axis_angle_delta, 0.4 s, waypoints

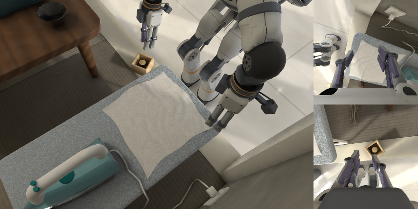R 373 -75 223, 19 5 -98, -12 -99 -8, 34. L 423 343 345, 2 -3 -100, 94 34 1, 67. Camera 725 422 879, -30 -34 -89, -80 60 4

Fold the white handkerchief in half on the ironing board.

right position: 0.5 2.7 2.5; rotation: 0.07 0.29 -0.96 12.0
left position: -0.5 -0.1 -2.5; rotation: 0.00 -0.02 -1.00 17.2; gripper: 6.0
